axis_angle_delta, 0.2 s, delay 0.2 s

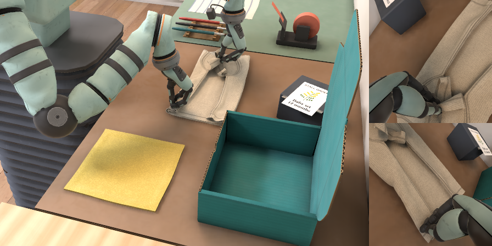R 387 -90 21, -35 0 -94, 94 1 -35, 0, tips 10 42 102, 17 36 103, 6 44 106. L 469 119 44, -52 8 -85, -84 13 53, 0, tips 13 -33 106, 18 -43 106, 5 -42 105. Base. Camera 657 -894 642, -22 74 -63, 96 28 0

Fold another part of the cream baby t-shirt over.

right position: 1.4 0.0 0.0; rotation: 0.69 -0.71 0.15 0.1; gripper: 0.0; thumb: 0.6 2.5 -1.5; index: -0.2 -1.6 -0.9; middle: -0.2 -1.4 -0.8
left position: 0.7 0.0 0.1; thumb: 0.4 -3.7 -2.0; index: -0.2 2.3 -1.2; middle: -0.1 1.0 -0.6
